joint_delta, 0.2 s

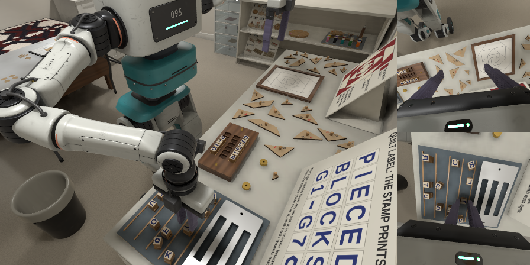R joints 78 60 -87 90 -96 83 -64, 484 -366 844, 0 0 -100, 100 8 0, 24. L joints 104 77 -82 123 -75 107 -132, 339 340 1037, 0 0 -100, 0 100 0, 128. Torso joints 355. Base. Camera 691 -540 1387, -49 56 -67, 77 63 -4

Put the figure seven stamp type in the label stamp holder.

R485494495494490482501500
